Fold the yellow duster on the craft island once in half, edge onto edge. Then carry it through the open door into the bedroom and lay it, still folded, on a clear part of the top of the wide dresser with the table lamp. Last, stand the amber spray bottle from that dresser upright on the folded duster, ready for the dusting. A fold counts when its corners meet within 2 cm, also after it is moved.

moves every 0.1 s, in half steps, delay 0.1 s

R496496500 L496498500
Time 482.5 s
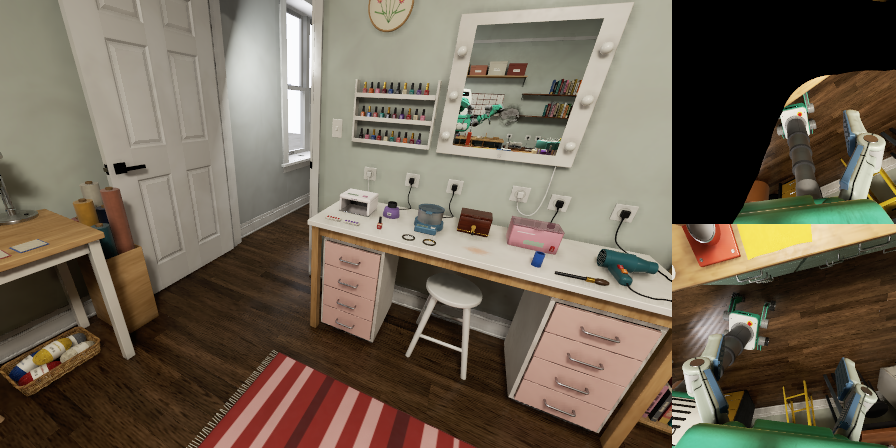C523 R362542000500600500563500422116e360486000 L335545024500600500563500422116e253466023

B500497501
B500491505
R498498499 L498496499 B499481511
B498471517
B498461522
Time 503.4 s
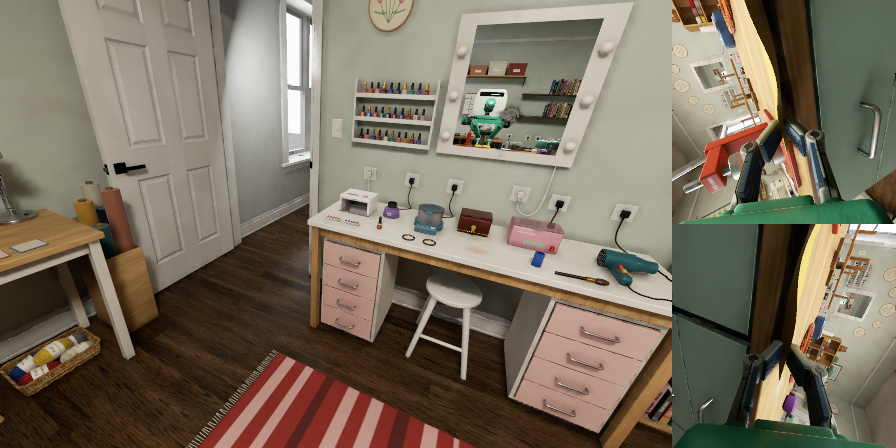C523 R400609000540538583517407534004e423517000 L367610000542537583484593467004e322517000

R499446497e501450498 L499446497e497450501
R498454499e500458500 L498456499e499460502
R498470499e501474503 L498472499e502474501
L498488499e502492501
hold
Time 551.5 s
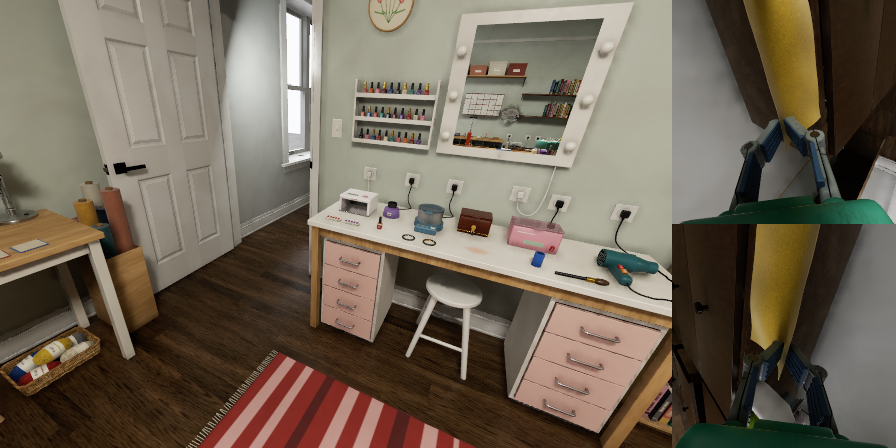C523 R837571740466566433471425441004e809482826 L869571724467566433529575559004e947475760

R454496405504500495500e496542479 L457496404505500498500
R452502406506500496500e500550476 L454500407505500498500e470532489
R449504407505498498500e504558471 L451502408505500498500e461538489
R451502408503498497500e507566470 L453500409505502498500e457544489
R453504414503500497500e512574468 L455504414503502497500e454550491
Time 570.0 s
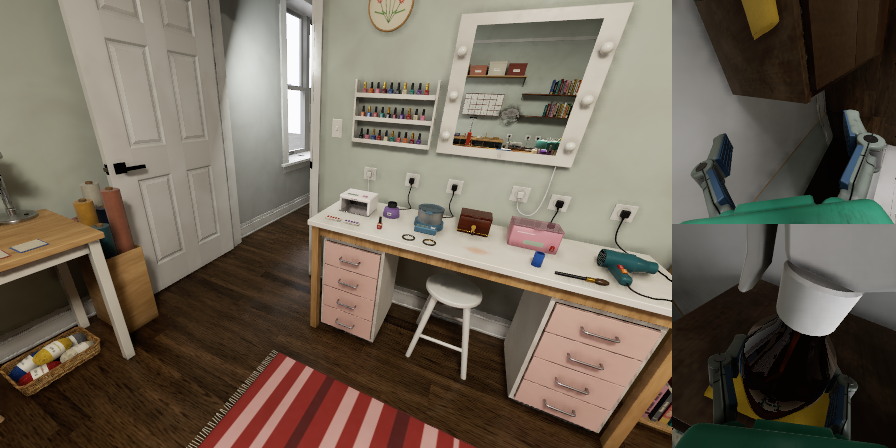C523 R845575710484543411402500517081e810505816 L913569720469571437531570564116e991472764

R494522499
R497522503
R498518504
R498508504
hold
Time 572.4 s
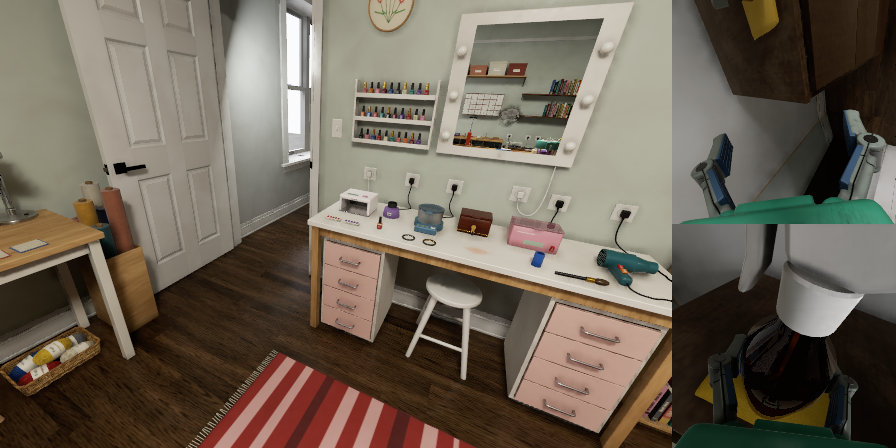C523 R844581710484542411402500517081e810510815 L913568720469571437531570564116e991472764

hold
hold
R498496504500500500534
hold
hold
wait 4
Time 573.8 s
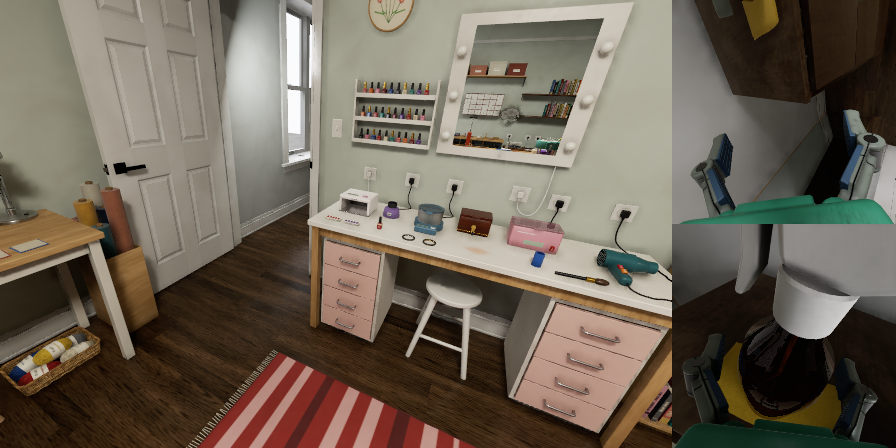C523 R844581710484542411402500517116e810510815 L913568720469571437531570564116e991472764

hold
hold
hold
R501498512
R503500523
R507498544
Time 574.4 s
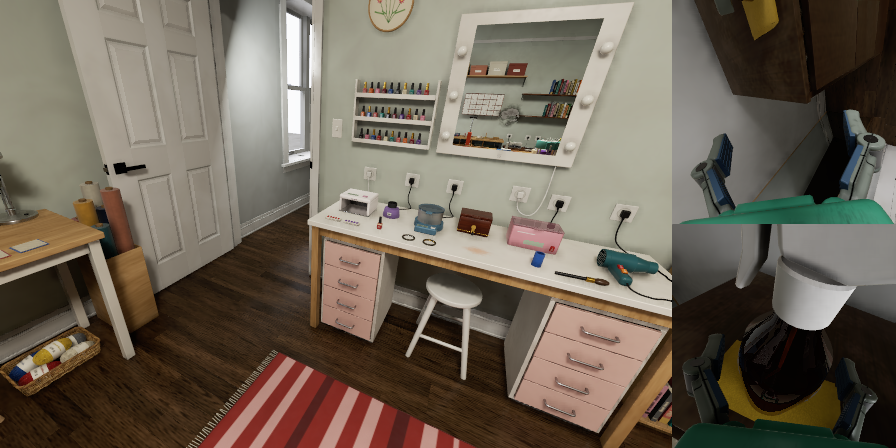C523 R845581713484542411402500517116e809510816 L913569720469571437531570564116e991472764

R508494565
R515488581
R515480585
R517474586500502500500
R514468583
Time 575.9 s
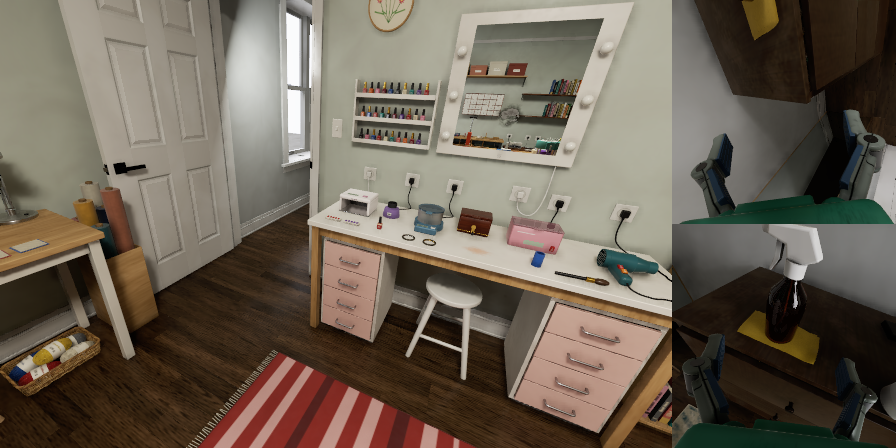C523 R851571746483542411402500518116e800495824 L913568721469571437531570564116e991472764

hold
hold
hold
hold
hold
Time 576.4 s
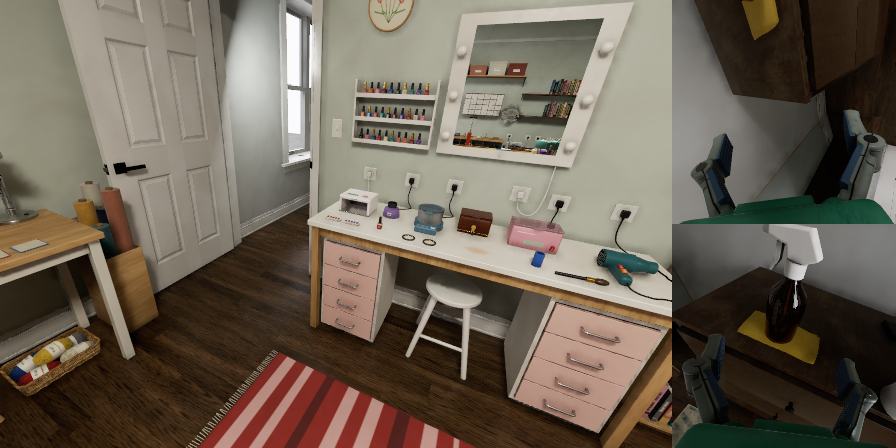C523 R851571746483542411402500518116e800495824 L913568721469571437531570564116e991472764

done
